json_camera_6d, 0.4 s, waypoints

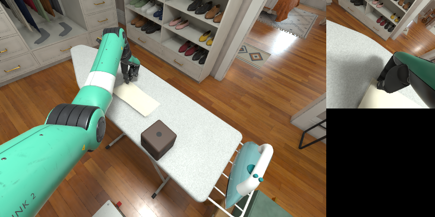R -183 -152 801, -25 73 63, 56 -43 71, 0, tips 20 51 154, 25 68 156, 9 56 79. Camera 1477, 11 -60 -79
{"arm": {"position": [-0.183, -0.152, 0.801], "rotation": [-0.792, -0.532, 0.300, 0.557, -0.427, 0.712], "gripper": 0.000, "thumb": [0.020, 0.051, 0.154], "index": [0.025, 0.068, 0.156], "middle": [0.009, 0.056, 0.079]}}

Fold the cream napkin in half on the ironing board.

{"arm": {"position": [-0.182, -0.156, 0.801], "rotation": [-0.792, -0.533, 0.298, 0.549, -0.408, 0.729], "gripper": 0.000, "thumb": [0.022, 0.048, 0.152], "index": [0.025, 0.068, 0.154], "middle": [0.009, 0.055, 0.087]}}
